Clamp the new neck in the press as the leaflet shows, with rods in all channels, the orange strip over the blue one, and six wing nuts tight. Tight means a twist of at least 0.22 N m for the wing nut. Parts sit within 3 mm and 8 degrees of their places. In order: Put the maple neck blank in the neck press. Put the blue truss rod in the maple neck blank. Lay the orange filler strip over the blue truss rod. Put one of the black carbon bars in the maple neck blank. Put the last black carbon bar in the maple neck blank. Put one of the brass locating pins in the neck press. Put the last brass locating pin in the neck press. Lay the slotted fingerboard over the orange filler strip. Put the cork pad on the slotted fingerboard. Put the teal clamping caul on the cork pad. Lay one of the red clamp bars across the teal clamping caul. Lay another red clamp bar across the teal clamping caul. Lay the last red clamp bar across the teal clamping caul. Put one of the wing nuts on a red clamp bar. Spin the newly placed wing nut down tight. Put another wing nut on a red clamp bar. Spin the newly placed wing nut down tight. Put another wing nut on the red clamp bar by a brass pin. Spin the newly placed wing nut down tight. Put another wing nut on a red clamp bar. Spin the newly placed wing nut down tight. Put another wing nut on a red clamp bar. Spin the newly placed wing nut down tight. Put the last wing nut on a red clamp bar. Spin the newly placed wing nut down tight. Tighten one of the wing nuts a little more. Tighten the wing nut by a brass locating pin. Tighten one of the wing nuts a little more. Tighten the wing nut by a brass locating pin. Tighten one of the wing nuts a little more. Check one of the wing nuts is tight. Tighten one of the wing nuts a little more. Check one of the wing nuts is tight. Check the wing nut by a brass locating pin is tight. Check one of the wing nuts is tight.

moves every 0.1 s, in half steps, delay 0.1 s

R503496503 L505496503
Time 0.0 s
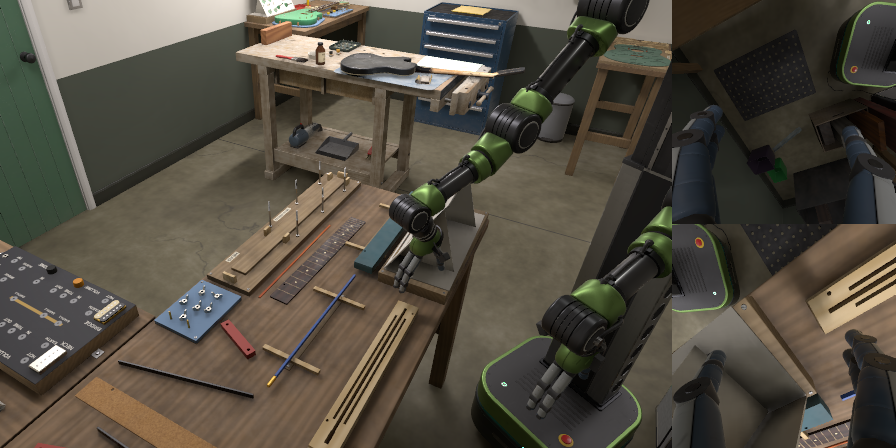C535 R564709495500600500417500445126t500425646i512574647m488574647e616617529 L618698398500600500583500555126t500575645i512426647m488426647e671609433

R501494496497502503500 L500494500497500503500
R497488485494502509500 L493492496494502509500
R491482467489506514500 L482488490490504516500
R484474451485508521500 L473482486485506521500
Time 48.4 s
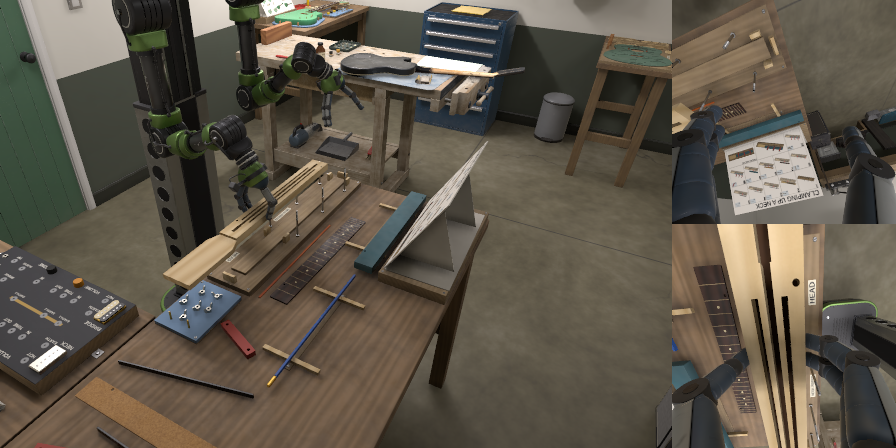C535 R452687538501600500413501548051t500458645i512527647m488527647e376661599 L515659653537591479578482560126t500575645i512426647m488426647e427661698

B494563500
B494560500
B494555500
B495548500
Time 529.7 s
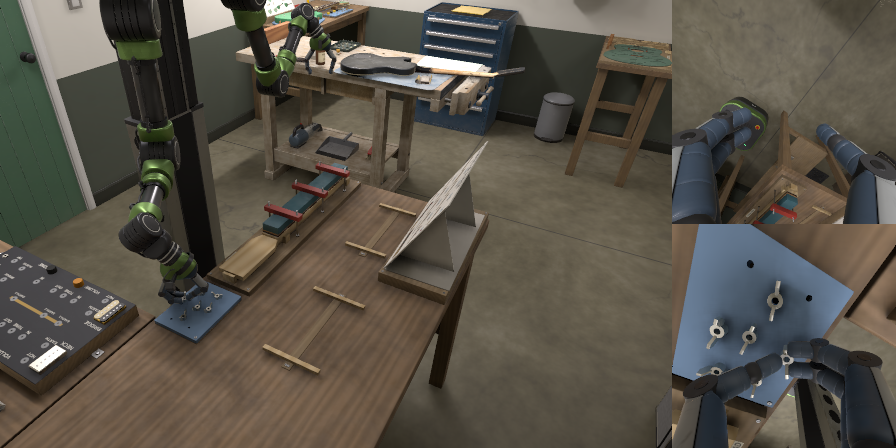C535 R409722483500600500400500491003t500490628i512511630m488510630e379658566 L489658769500600500600500502072t500545645i512457646m488456646e446649701

R551442526500478498500
R572442543500470498500
R581442558502466498500
R583444568502462498500
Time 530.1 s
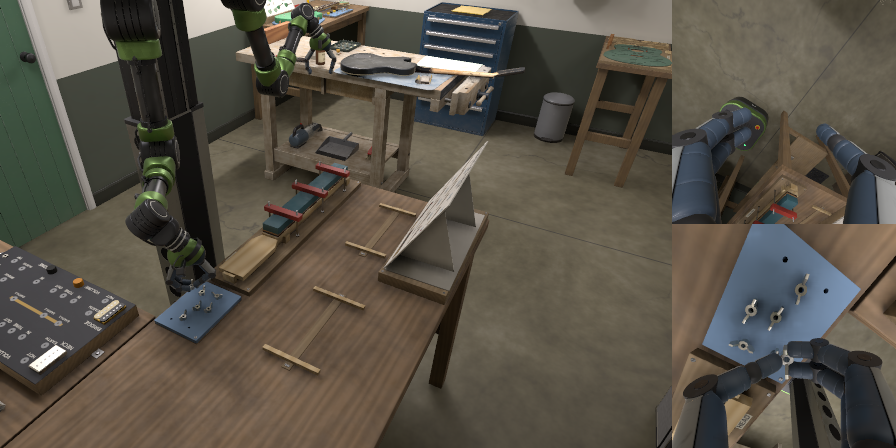C535 R416713486500600499402500481003t500490629i512510630m488510630e379658567 L489658769500600500600500502072t500545645i512457646m488456646e446649701

R579446576502460498500
R576448581500456498500
R575450585500456500500
R574456591500456500500
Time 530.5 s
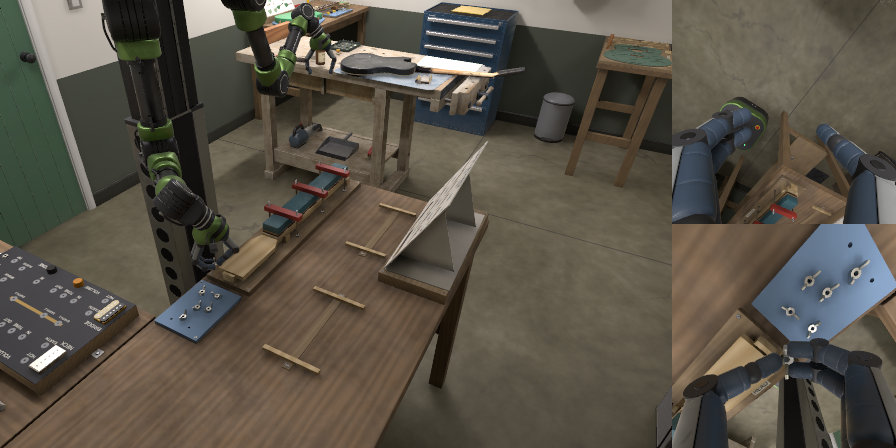C535 R430704499500600500409500459003t500490629i512510630m488510630e377658569 L489658769500600500600500502072t500545645i512457646m488456646e446649701

R573464595502456498500
R566474597502454498500
R559482600502454498500
R548486603502454498500
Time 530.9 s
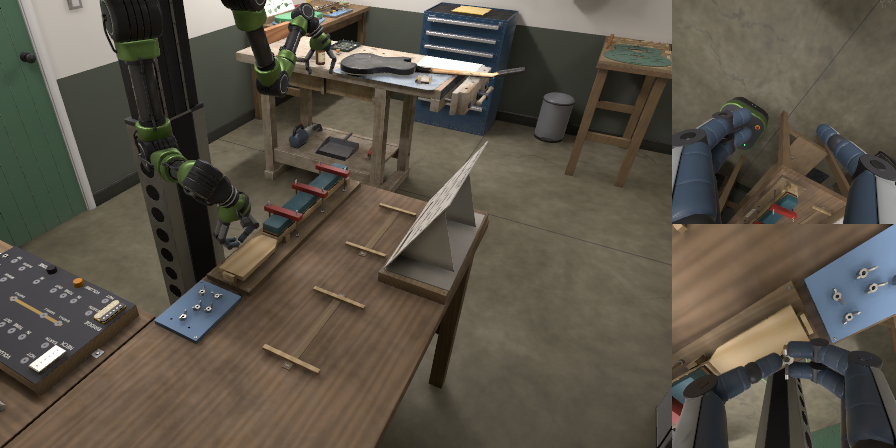C535 R442698514500600499423499437003t500490629i512510630m488510630e376658570 L489658769500600500600500502072t500545645i512457646m488456646e446649701

R541490606502456498500
R537492607502456498500
R535494607502456498500
R535496608502454498500
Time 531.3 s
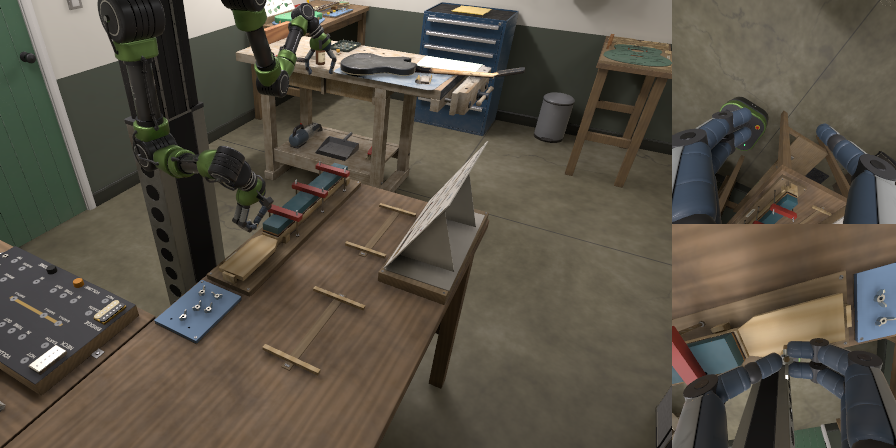C535 R450695532500600499441499419003t500490629i512510630m488510630e374658570 L489658769500600500600500502072t500545645i512457646m488456646e446649701

R534498610502454498500
R534500612502454500500
R536502613502456500500
R537502615502456498500
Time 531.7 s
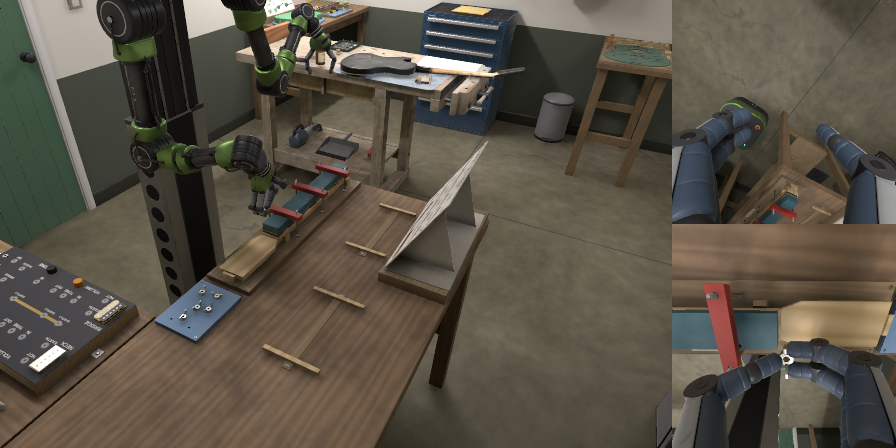C535 R456695550500600499465499406003t500490629i512510630m488510630e373658569 L489658769500600500600500502072t500545645i512457646m488456646e446649701

R537504617502456498500
R534504621502458498500
R534506623500458498500
R531508624500458498500
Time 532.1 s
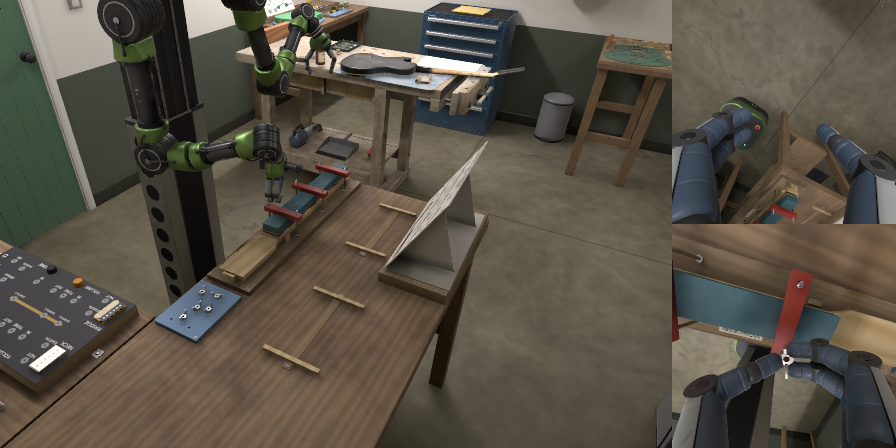C535 R462695570500600499489499401003t500490629i512510630m488510630e377658567 L489658769500600500600500502072t500545645i512457646m488456646e446649701

R532510622502458498500
R531510618502462498500
R528510611502464498500
R524508594502470498500
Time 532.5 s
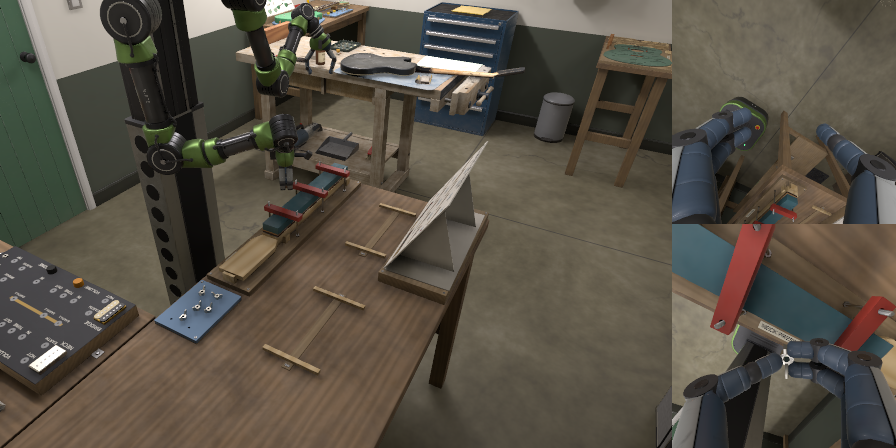C535 R468697591500600499513499401003t500490629i512510630m488510630e385658567 L489658769500600500600500502072t500545645i512457646m488456646e446649701

R517506571502478498500
R509504543502486498500
hold
hold
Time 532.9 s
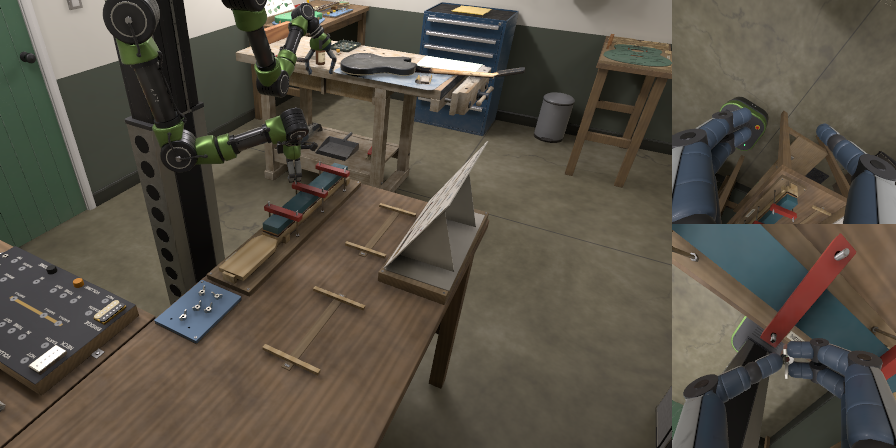C535 R471698604501600499527499404003t500490629i512510630m488510630e392657569 L489658769500600500600500502072t500545645i512457646m488456646e446649701

Rt500505498i500493496m500494496
hold
hold
hold
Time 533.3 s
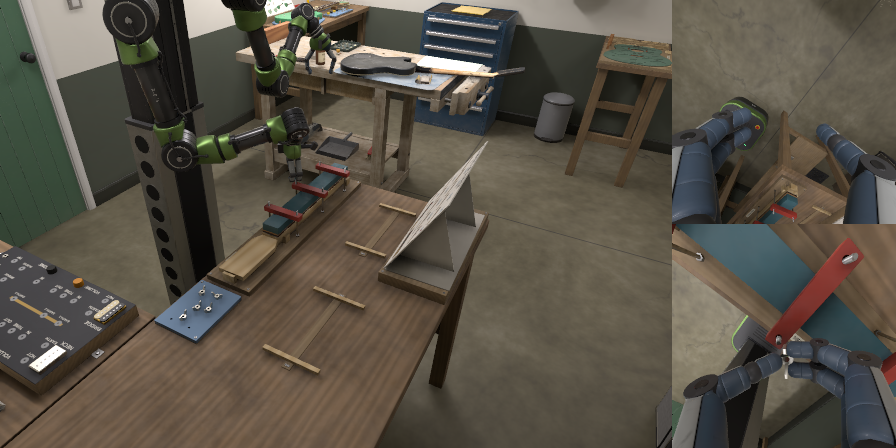C535 R471699605501600500528500404003t500490629i512510630m488510630e392657569 L489658769500600500600500502072t500545645i512457646m488456646e446649701

R498498500
R498496500
hold
hold
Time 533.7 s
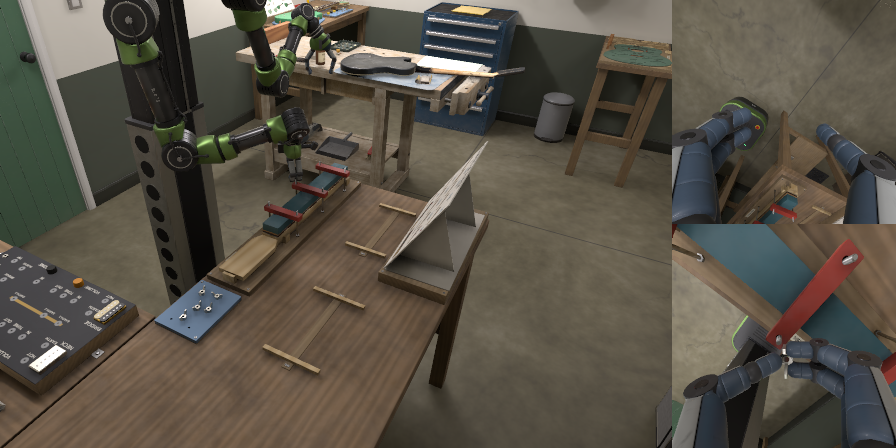C535 R471698605501600500528500404003t500489629i512510630m488510630e392657569 L489658769500600500600500502072t500545645i512457646m488456646e446649701

hold
R500500502502500500500
R503502507506500501500
R504504509510500502500
R504504511512500503500
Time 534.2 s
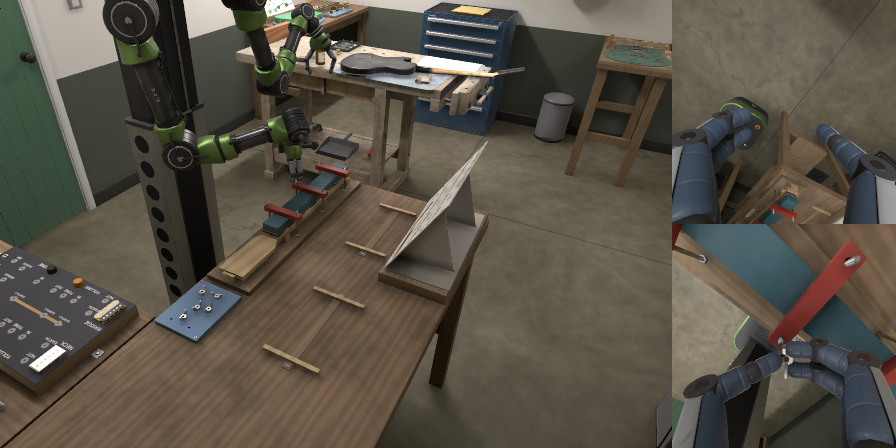C535 R472698606501600502528502404003t500489629i512510630m488510630e393657570 L489658769500600500600500502072t500545645i512457646m488456646e446649701

R503504507514500501500
R501504504514500501500
hold
R498502502508500502500
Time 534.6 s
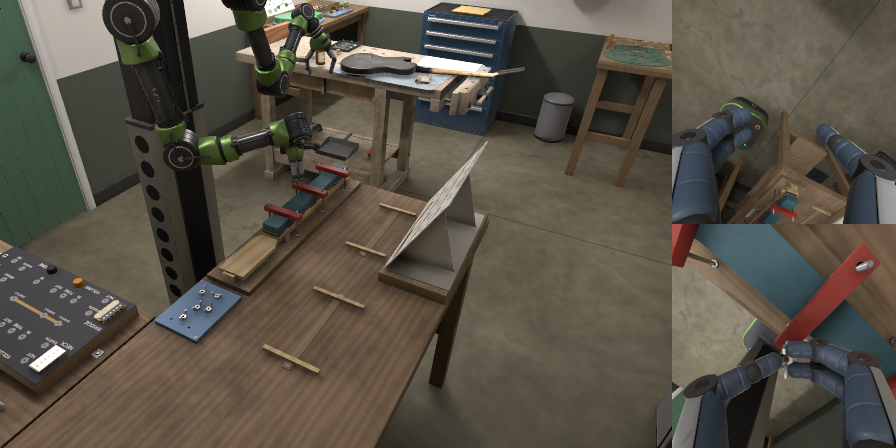C535 R473699607500600509528509405003t500489629i512510630m488510630e394657569 L489658769500600500600500502072t500545645i512457646m488456646e446649701

R498500500504500501500
R498500500
hold
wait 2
R498502500
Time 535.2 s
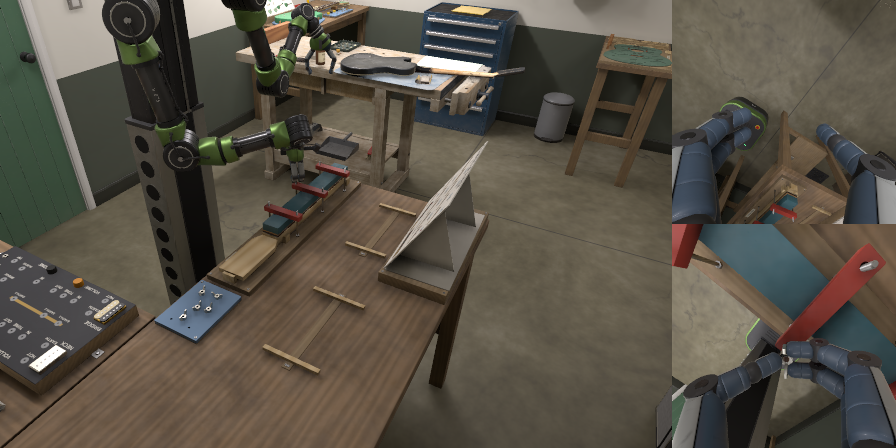C535 R473700607499599512528511405003t500489629i512510630m488510630e394657569 L489658769500600500600500502072t500545645i512457646m488456646e446649701

R498504500
hold
R498502500
R498502500
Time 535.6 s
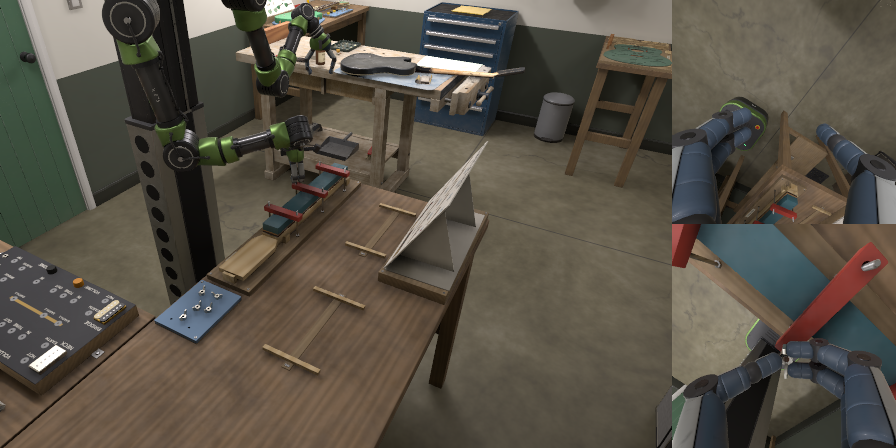C535 R473700607499599512528511405003t500489629i512510630m488510630e394657569 L489658769500600500600500502072t500545645i512457646m488456646e446649701

hold
R498502498
R498502498
R498502500
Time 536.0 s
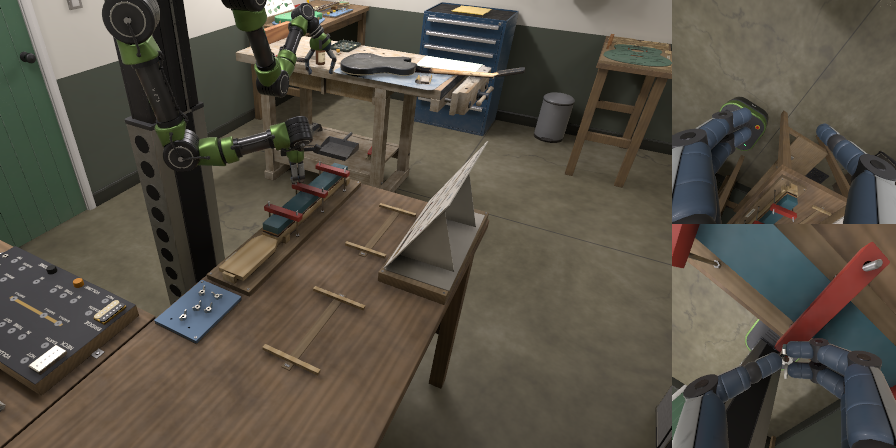C535 R473701607499599512528511405003t500489629i512510630m488510630e394657569 L489658769500600500600500502072t500545645i512457646m488456646e446649701

R496502499
R496502499
R496502499
R496502499
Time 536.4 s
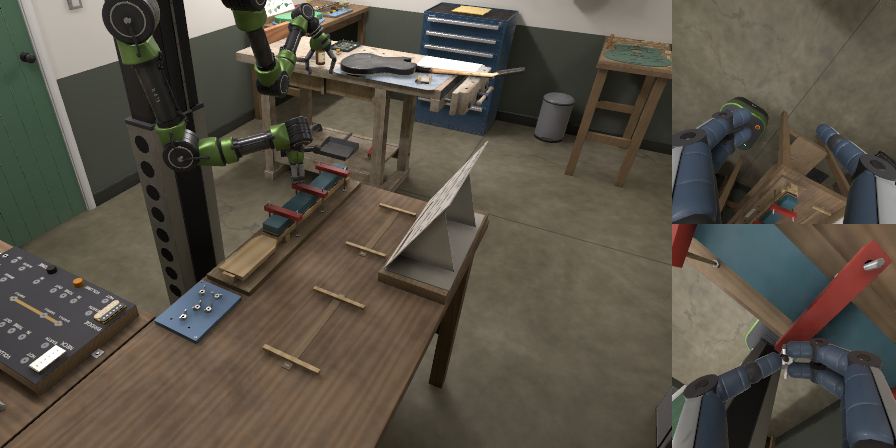C535 R473701607499599512528511405003t500489629i512510630m488510630e394657569 L489658769500600500600500502072t500545645i512457646m488456646e446649701

R496502499
R496502499
R498502500
R498504500
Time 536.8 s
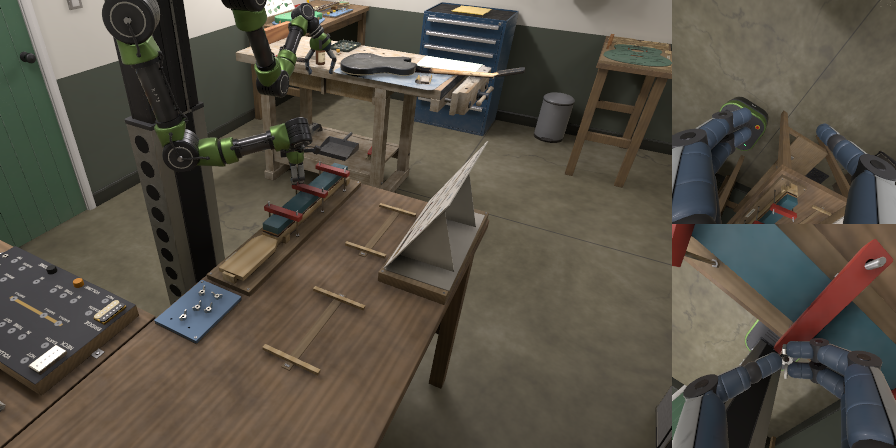C535 R473702607499599512528511405003t500489629i512510630m488510630e393657569 L489658769500600500600500502072t500545645i512457646m488456646e446649701

Rm500495498
R498504500
hold
hold
